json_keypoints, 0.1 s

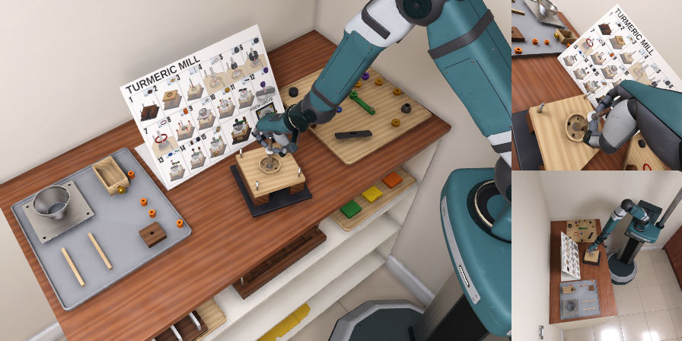R 467 -321 129, 0 0 -100, 77 -64 0, 9, tips 18 30 107, 18 62 108, 6 44 65. Base. Camera 516 454 1029, -1 -62 -78, -100 3 -1
{"arm": {"points": [467.5, -321.0, 249.0, 456.4, -311.9, 129.0, 478.3, -330.2, 128.9], "thumb": [17.9, 29.7, 107.0], "index": [18.3, 62.3, 108.0], "middle": [6.1, 44.4, 64.6]}, "base": [0.0, 0.0, 0.000]}

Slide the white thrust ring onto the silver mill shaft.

{"arm": {"points": [467.6, -321.0, 244.9, 459.7, -314.7, 124.9, 475.0, -327.5, 124.9], "thumb": [17.6, 31.8, 105.6], "index": [18.8, 58.3, 106.4], "middle": [6.2, 44.5, 64.6]}}
